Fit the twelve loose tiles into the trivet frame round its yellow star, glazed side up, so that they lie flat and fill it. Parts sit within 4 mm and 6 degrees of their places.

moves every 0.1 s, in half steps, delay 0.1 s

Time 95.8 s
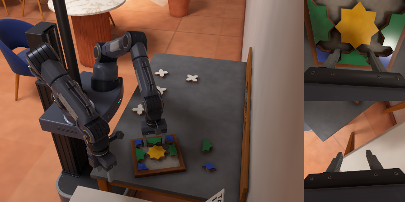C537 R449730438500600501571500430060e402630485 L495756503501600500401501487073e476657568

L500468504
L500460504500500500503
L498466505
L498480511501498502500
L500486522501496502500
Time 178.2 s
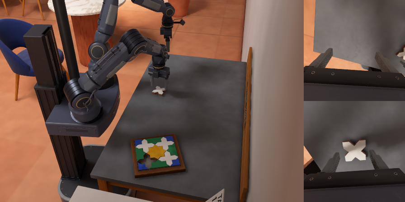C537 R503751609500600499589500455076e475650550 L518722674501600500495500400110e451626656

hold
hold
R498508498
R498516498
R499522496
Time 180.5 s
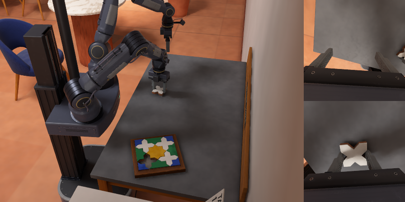C537 R504756609500600499589500455055e477652551 L518722674501600500495500400110e451626656

R497468494502500500500
R496482488
R495488479500502500500
R493490471
R494492460500502500500
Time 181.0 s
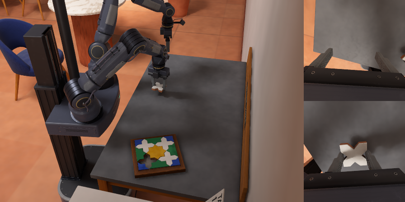C537 R503750607500600500589500455055e475648547 L518722674501600500495500400110e451626656

R492492449500504500500
R490492437
R491492429500504500500
R490492421
R489492413500502502500
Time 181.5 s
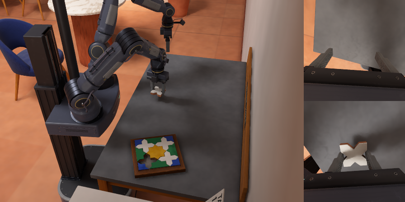C537 R502748592500600500588500452055e472642537 L518722674501600500495500400110e451626656

R488492407500504502500e479480430
R487492405500504500500e473482429
R488492407
R486494407500502500500
R487496405500504500500
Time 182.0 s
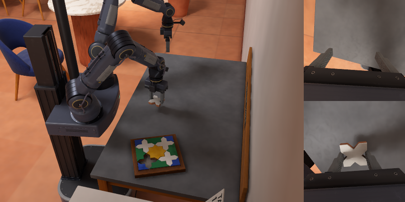C537 R499746566500600501587500450055e463636516 L518722674501600500495500400110e451626656

R485496405498504500500
R486496407498504500500
R485496405500504500500
R488496407500504500500
R488496407
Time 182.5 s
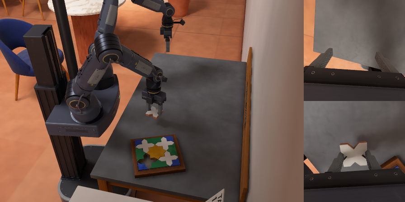C537 R496746543500600500585500447055e454633505 L518722674501600500495500400110e451626656

R488498409500502500500
R486500407500504500500
R486500407498504500500
R486500407498504500500
R488500407
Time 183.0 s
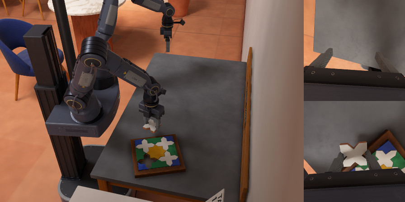C537 R492745516500600500583500445055e441631494 L518722674501600500495500400110e451626656

R487500405500504500500
R488500409
R486500411500504500500
R488500419
R489502427498502500500
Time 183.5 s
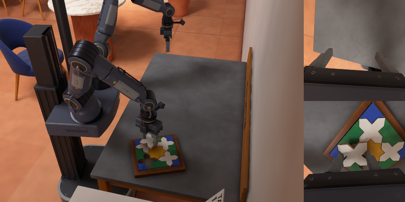C537 R490746494500600501582501442055e435631489 L518722674501600500495500400110e451626656

R490504437498504500500
R492504445
R493502457
R495502466500502500500
R495504479
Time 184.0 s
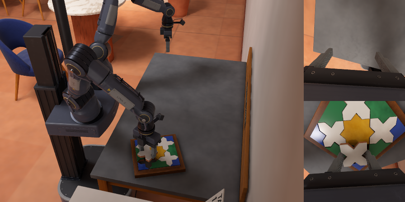C537 R488747477499600500580501440055e433633485 L518722674501600500495501400110e451626656

R496504486
R497508494
R498514498
R498514500
R498510500
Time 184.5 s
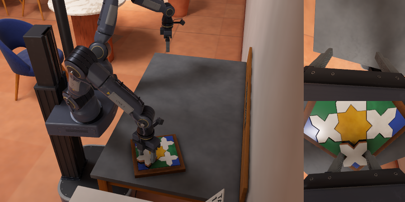C537 R487750474499600500580501440055e435635484 L518722674501600500495501400110e451626656

hold
hold
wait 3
R500498502
hold
hold
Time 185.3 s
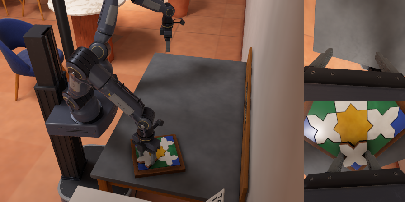C537 R487751474499600500580501440055e435635484 L518722674501600501495501400110e451626656

R498500502
hold
hold
R500498498500500498500
R500500498
hold
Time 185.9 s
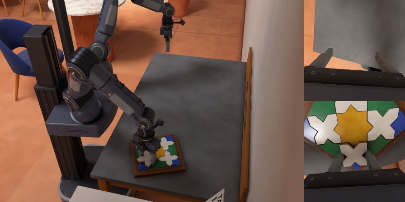C537 R488751475500600500580500440055e435635484 L518722674501600501495501400110e451626656

R500500500
hold
hold
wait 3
R498498500498500500500
R498500500
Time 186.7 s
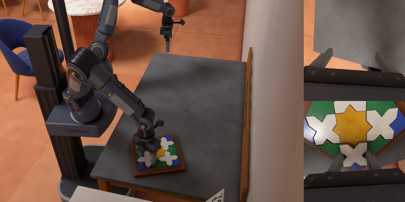C537 R488751474500600500580500440055e435635484 L518722674501600501495501400110e451626656

R498502500
R498504500
hold
R498502500
hold
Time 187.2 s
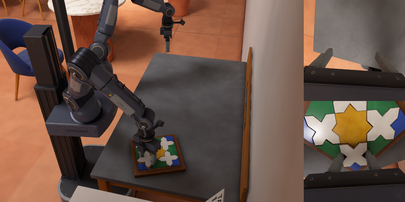C537 R488752474500600499580500440055e436635484 L518722674501600501495501400110e451626656

hold
hold
R498498500500502498514
R498498500500502498511
R498500500500500500500
hold
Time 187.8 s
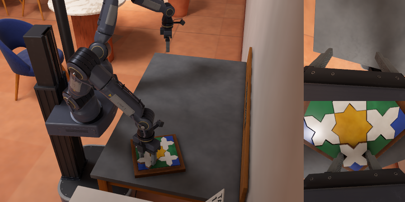C537 R488752474501600499579499439069e436635484 L518722674501600500495501400110e451626656

hold
hold
hold
hold
hold
R498498500
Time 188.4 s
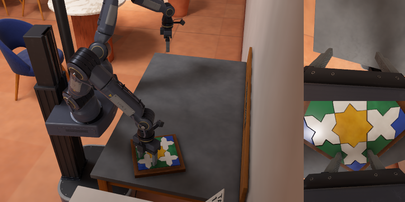C537 R488753474500600499579499439066e436635484 L518722674501600500495501400110e451626656

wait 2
R498494500
R498488500
R500480500
R500474500500500500540
R496468499500500500540
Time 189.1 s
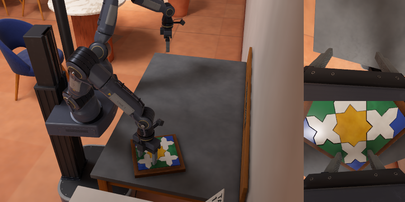C537 R488750474500600499579499439066e434634485 L518722674501600501495501400110e451626656

R493464497500500500540
R489448494500500500540
R486430490500500500539
R484416490
R484410490
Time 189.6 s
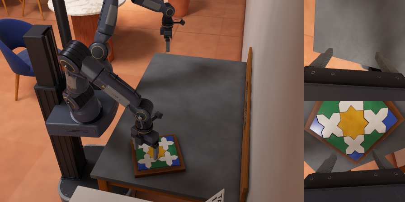C537 R486738473500600499579499439100e427630489 L518722674501600501495501400110e451626656

R484406490
R484408490
R484412490502502500500
R486420490
R489440492
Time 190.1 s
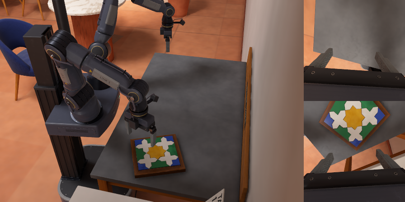C537 R482714470501600500579499439110e415624497 L518722674501600500495501400110e451626656

R493460493
R495482497
hold
hold
hold
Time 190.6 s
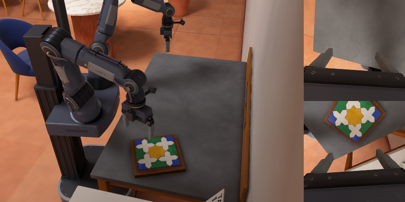C537 R481705469500600500579500439110e412623499 L518722674501600500495501400110e451626656

hold
hold
hold
hold
hold
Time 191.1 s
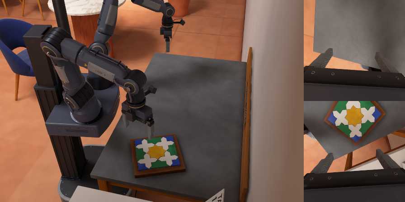C537 R481705469500600500579500438110e412623499 L518722674501600500495501400110e451626656

hold
hold
hold
hold
hold
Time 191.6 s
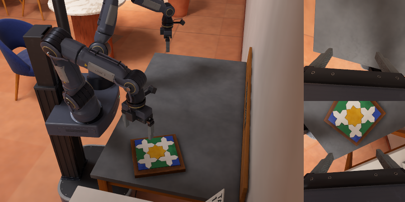C537 R481705469500600500579500438110e412623499 L518722674501600500495501400110e451626656

done
